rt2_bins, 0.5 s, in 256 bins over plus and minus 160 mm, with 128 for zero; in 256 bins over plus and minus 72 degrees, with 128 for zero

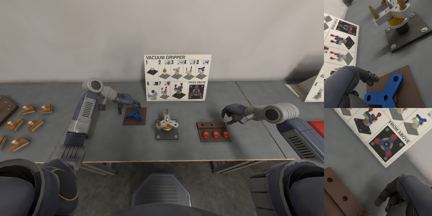R 425 -354 80, 0 0 -100, 95 30 0, 16, tips 15 26 124, 15 69 125, 6 44 74, -10 41 66, -21 39 60. L 495 195 61, 0 0 -100, -26 96 0, 96, tips 15 10 124, 23 -103 125, 6 -103 126, -10 -40 66, -22 -39 60. Base. Head 0 52. Camera 108 -1 590, 61 0 -79, 0 -100 0

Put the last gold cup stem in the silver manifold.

0 129 130 103 128 128 128 214 128 128 128 128 128 128 128 128 128 128 128 128 128 128 128 128 128 128 128 128 128 0 128 128 128 128 128 128 128 128 128 128 128 128 128 128 128 128 128 128 128 128
